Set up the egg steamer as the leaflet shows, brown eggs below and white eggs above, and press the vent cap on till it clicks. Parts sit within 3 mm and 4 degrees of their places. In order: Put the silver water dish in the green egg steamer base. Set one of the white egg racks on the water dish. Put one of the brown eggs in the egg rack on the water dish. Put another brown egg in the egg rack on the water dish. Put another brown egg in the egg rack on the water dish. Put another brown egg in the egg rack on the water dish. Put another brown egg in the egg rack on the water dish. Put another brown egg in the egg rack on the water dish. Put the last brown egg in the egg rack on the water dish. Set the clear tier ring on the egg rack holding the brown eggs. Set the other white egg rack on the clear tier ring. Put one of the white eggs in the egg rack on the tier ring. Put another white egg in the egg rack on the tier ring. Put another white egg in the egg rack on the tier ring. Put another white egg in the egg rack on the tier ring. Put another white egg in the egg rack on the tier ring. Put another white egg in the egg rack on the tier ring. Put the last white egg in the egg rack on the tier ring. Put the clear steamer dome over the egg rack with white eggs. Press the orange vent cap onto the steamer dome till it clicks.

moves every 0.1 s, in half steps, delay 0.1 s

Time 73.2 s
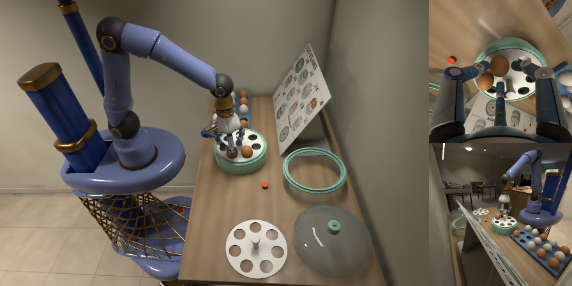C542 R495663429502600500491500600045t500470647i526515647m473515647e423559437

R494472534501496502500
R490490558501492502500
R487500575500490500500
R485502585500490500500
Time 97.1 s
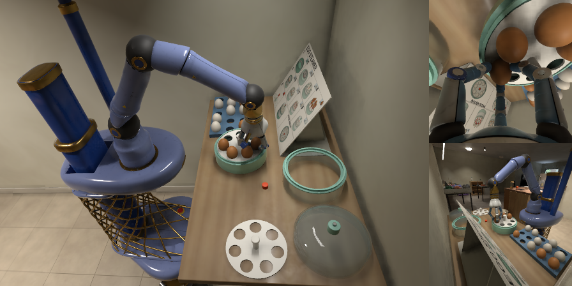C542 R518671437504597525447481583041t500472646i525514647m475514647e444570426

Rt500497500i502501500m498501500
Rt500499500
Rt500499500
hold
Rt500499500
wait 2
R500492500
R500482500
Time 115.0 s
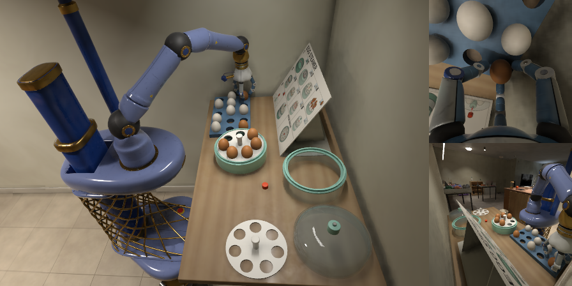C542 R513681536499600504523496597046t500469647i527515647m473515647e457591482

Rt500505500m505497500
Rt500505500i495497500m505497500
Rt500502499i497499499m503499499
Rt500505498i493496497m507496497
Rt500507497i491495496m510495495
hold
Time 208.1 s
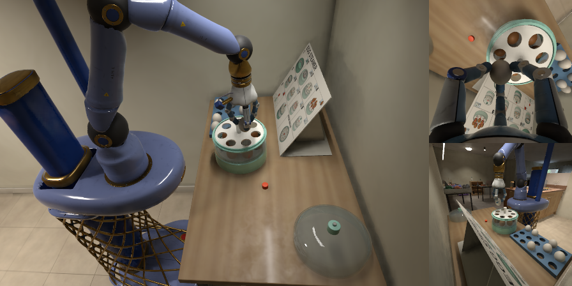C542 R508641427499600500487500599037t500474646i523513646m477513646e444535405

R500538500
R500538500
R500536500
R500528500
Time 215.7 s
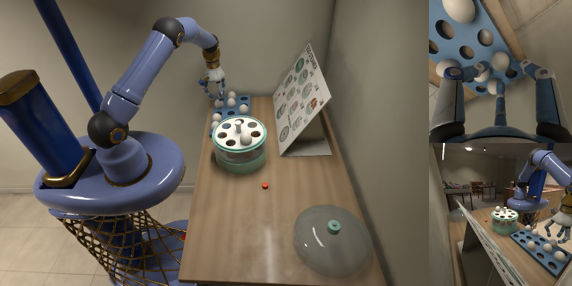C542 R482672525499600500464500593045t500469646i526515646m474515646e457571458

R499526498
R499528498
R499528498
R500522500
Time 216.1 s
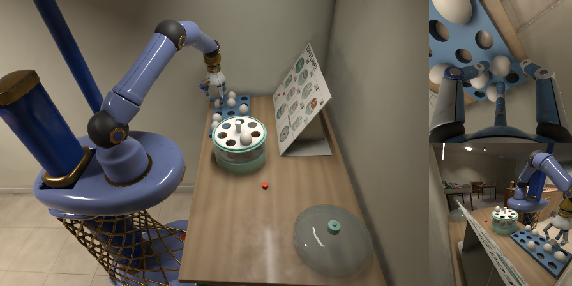C542 R482678525499600500464500593045t500469646i526515646m474515646e458574460

R500514500
R499508498
hold
hold
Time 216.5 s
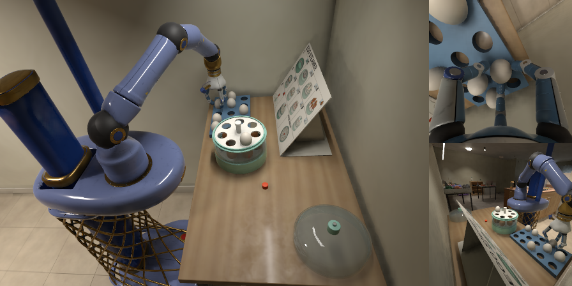C542 R482681525499600500464500593045t500469646i526515646m474515646e458575460

hold
Rt500505500i496498500m504497500
hold
Rt500505500i496498500
Rt500502500i500501500m501499500
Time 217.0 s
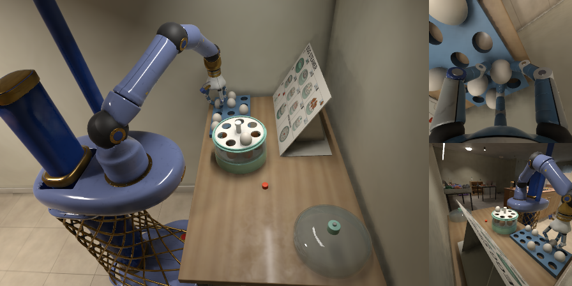C542 R482681525499600500464500593039t500473647i524514647m476514647e458575460

Rt500503499i496498498m504498498
Rt500506498i491495497m509495497
Ri491494497
Rt500507498
Rm508496497
R500494500
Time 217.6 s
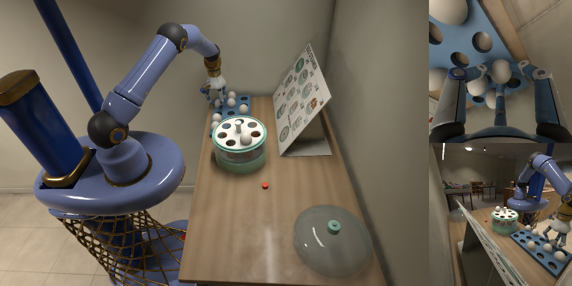C542 R482681525499600500464500593036t500474647i523513646m477513646e458575460

R500486500
R500474500
R500458500
R500446500
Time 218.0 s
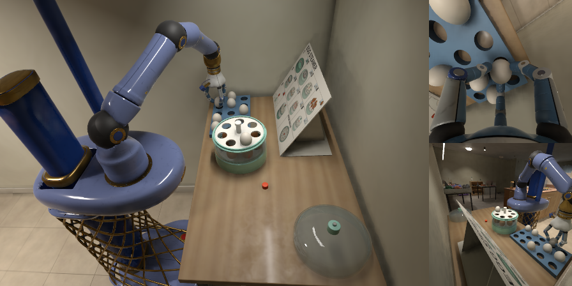C542 R482675525500600500464500593036t500475647i524513646m478513646e458572459

R500444500
R503444496
R506444488
R510446475498498501500
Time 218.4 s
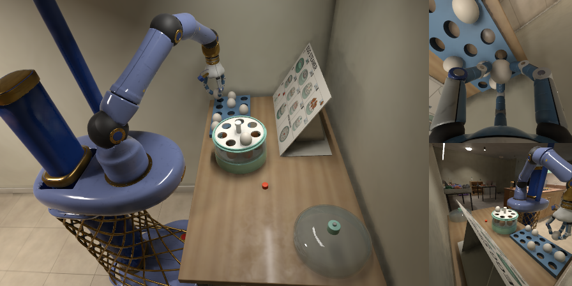C542 R483664524500600500464500593036t500475647i524513646m478513646e456567456

R516448459498496501500
R522452445500494500500
R527456432500494500500
R531458421498494501500
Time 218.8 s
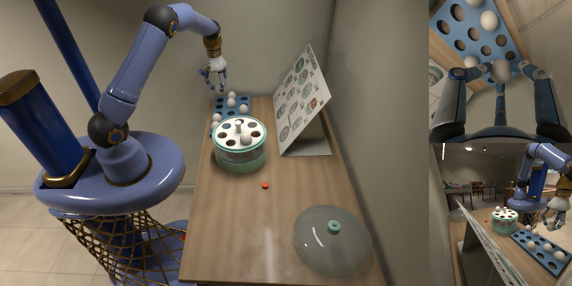C542 R487653514500600500461500592036t500475647i524513646m478513646e456559448

R534458417498494501500
R534458417498494501500
R533458416498494501500
R533462416498492501500
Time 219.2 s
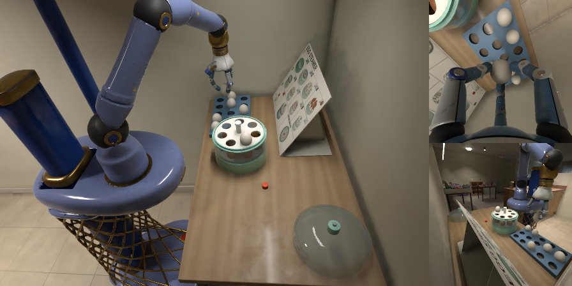C542 R495643494500600500456500590036t500475647i524513646m478513646e455547431

R534464415498492501500
R536468414498494501500
R538476413498494501500
R538486413500492500500
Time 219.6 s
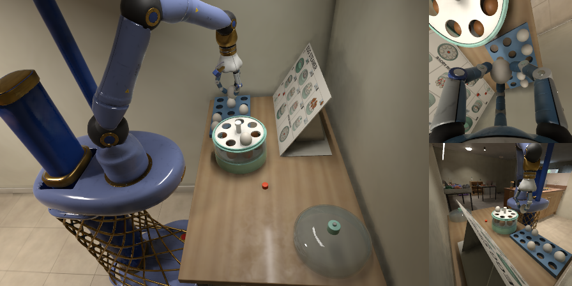C542 R502637477499600500452500587036t500475647i524513646m478513646e453542422

R535494412500492500500
R537496411498494501500
R536496409498494501500
R534498415500492500500
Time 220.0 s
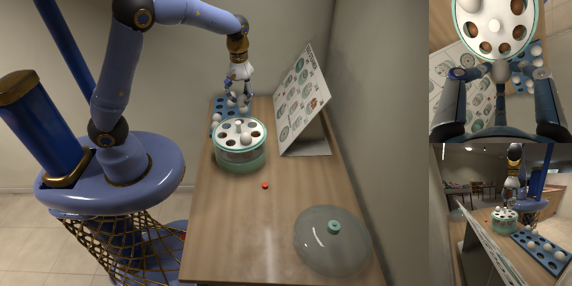C542 R511635455499600500446499584036t500475647i524513646m478513646e451539410

R529500422500494500500
R526504434498494501500
R522512449
R515522466499498498500
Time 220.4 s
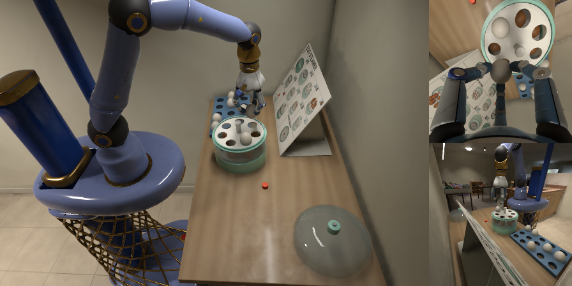C542 R516636441499600500442499582036t500475647i523513646m478513646e452539406

R507530483
R502534495
R502536499
R501536502
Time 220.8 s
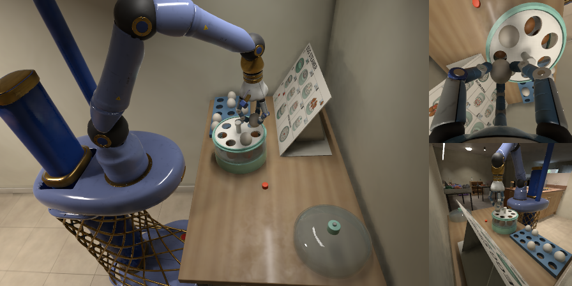C542 R518644437499600500442500582036t500475647i523513646m478513646e455541404

R500536500
R500532500500500500500
R499526498
R499516498
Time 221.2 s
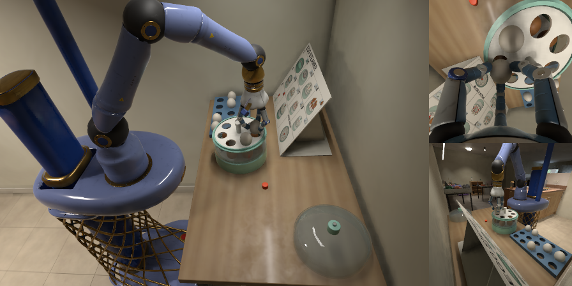C542 R518651438499600500442500582036t500475647i523513646m478513646e458543405

hold
hold
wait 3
R500502500
R502504499
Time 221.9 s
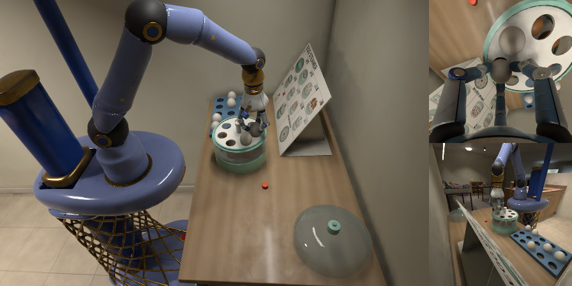C542 R518652437499600500442500582036t500475647i523513646m478513646e459544405

R501504497
R501504497
R500504500
R500504500
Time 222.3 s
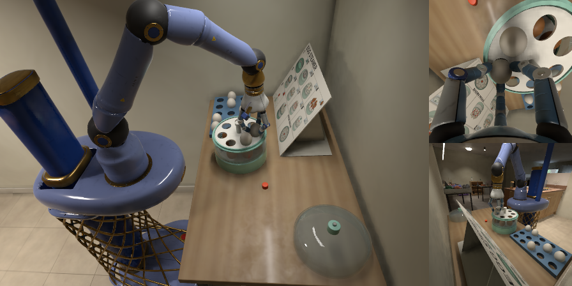C542 R518653437499600500442500582036t500475647i523513646m478513646e460544405

R500504500
R499504498
R500504500
R500498500t500506497i491496496m506495497
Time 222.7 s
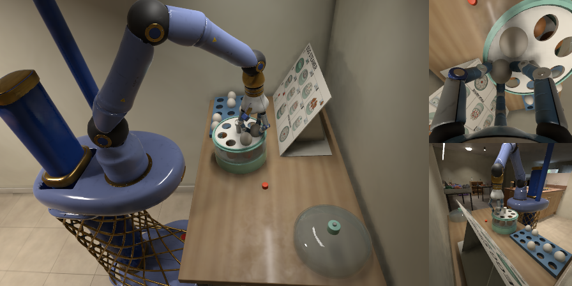C542 R518654437499600500442500582036t500475647i524513647m478513646e460545405

hold
hold
hold
hold
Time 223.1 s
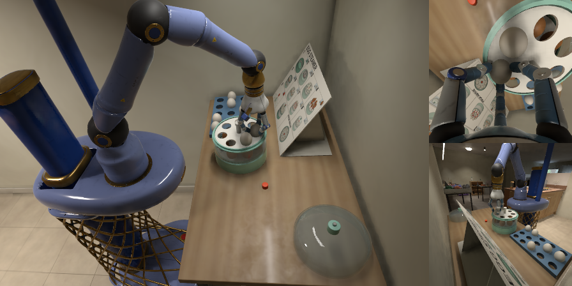C542 R518654437499600500442500582036t500475646i523514646m477513646e460545405

hold
Rt500504499i496497499m505498499
Rt500501500i499499500m501500500
Rt500499500i501500500m499500500
Rt500498500i501501500m498500500
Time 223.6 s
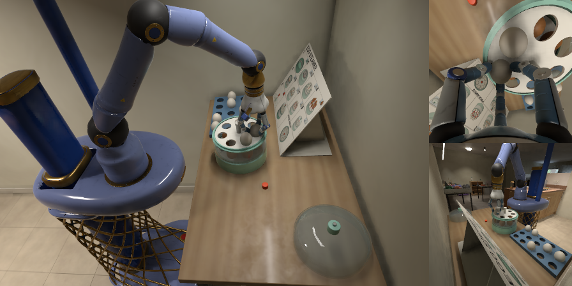C542 R518654437499600500442500582037t500474646i524514646m477513647e460545405

Rt500498500i501501500m498501500
Rt500498500i501501500m498501500
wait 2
Rt500499500i501500500
Rt500498500m499501500
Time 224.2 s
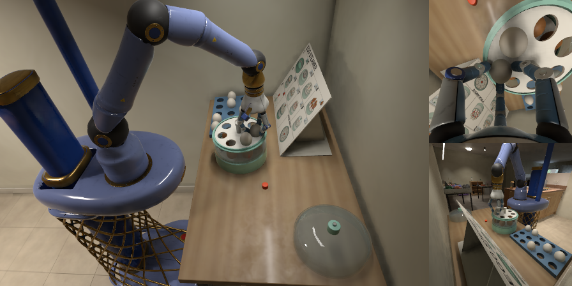C542 R518654437499600500442500582044t500470646i526515647m474515647e460545405

Ri501500500
Ri501500500
hold
R500498500
R500490500
R500478500
R500466500
R500458500
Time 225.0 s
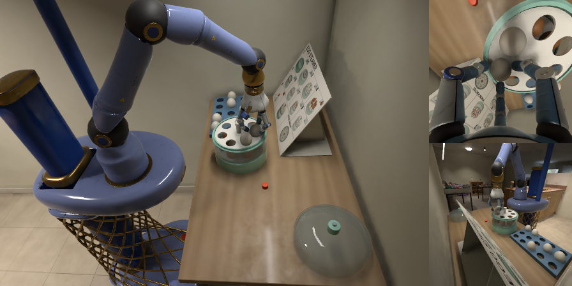C542 R518652437499600500442500582045t500469646i527515647m473515647e459544405

R497454504
R493460519500504500500
R489478543500512500500
R486494567498518501500
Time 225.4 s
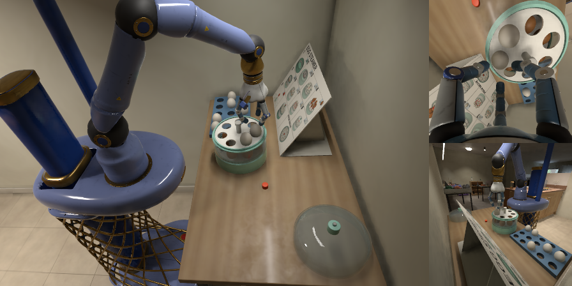C542 R518643439500600500443500582045t500469646i527515647m473515647e455541405

R480502583501520502500
R477504591500522500500
R479504590500524500500
R482504591502524499500
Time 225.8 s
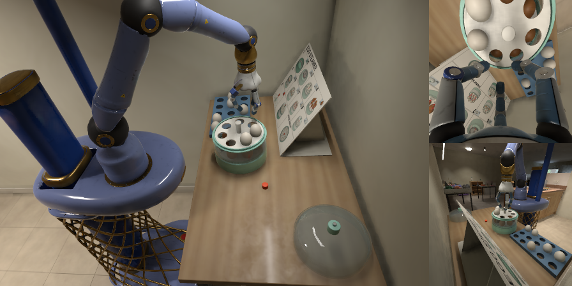C542 R513642459499600499458500591045t500469646i527515647m473515647e456543415

R481508589502522499500
R478510588500522500500
R478514588500522500500
R476518589502522499500
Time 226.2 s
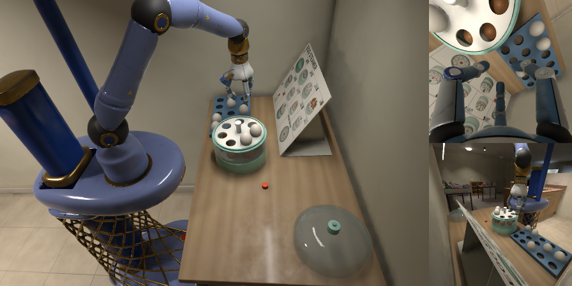C542 R508644478499600499475501597045t500469646i527515647m473515647e459548427

R476524589502522499500
R477530586502522499500
R480532583502522499500
R480532583502522499500
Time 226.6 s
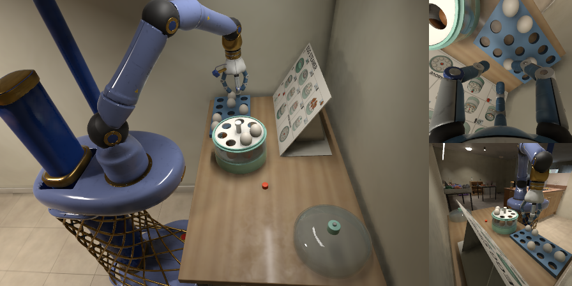C542 R503650498499600499492501600045t500469646i527515647m473515647e460556440

R479532586502522499500
R482532582502520499500
R483530570502518499500
R486532553502516499500
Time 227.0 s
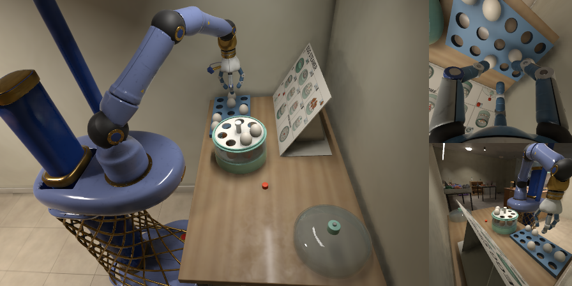C542 R499657516499600500509501600045t500469646i527515647m473515647e460567453

R490534534502510499500
R494538520
R498542510
R502538504
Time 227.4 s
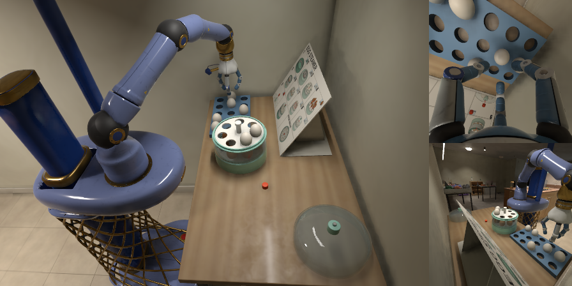C542 R497664523499600500515500599045t500469646i527515647m473515647e460573457

R502528499
R501516497
hold
R500500500
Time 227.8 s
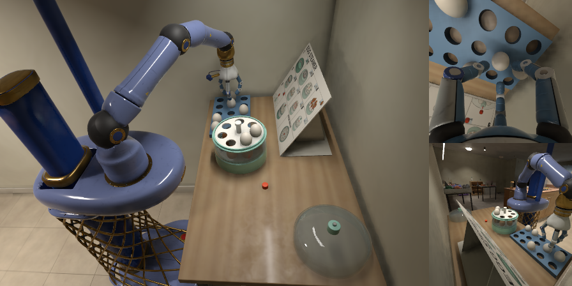C542 R497671523499600500515500599045t500469646i527515647m473515647e460576459

R500500500
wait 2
R500506500
R500514500
R499520498
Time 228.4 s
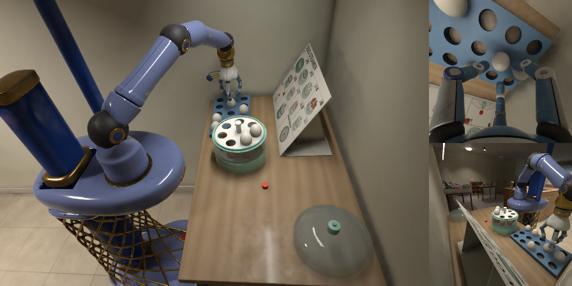C542 R497672523499600500515500599045t500469646i527515647m473515647e461576459

R499524498
R500526500
R501526502
R500522500
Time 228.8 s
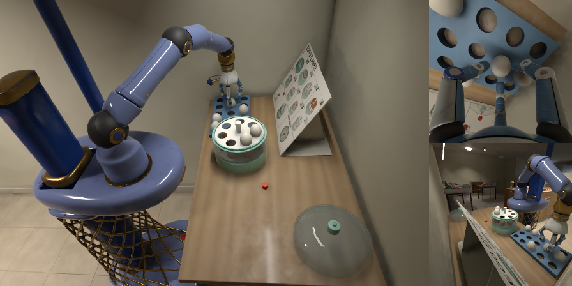C542 R497678523499600500515500599045t500469646i527515647m473515647e461580460

R499516498
R499510498
hold
hold
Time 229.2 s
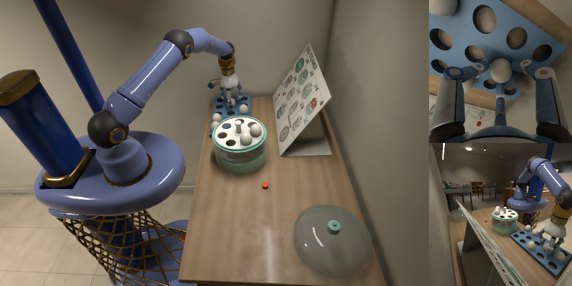C542 R497681523499600500515500599045t500469646i527515647m473515647e462581460

hold
Rt500504500i496498500m504498500
hold
Rt500504500i496498500m504498500
Rt500504500i500500499m505498500
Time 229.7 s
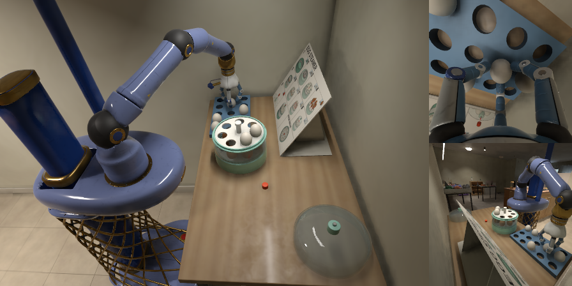C542 R497681523499600500515500599040t500473646i524514647m476514647e462581460

Rt500499500i501500500m505498500
Rt500502499i496497498m503498498
Rt500504498i492495497m505496497
Rm505497497
Ri493497498
